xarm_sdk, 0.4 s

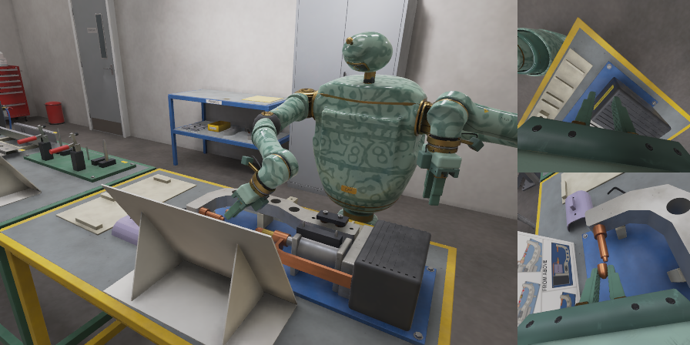R 644 -155 101, 18 -62 -76, -98 -8 -17, 15. L 423 301 204, 0 0 -100, 87 50 0, 30. Base. Camera 1274 388 545, -76 -54 -36, -59 81 2
right.set_servo_cartesian([643.9, -154.9, 101.3, -167.3, -38.7, -93.5])
right.set_gripper_position(119)
left.set_servo_cartesian([423.4, 300.6, 204.2, -179.9, -0.2, 120.1])
left.set_gripper_position(235)
base.move(0.0, 0.0, 0.0)

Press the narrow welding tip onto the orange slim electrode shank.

right.set_servo_cartesian([644.4, -158.1, 74.4, -167.0, -39.0, -93.3])
right.set_gripper_position(0)
left.set_servo_cartesian([422.9, 299.9, 204.6, -179.9, -0.2, 120.1])
base.move(0.0, -0.1, 0.0)
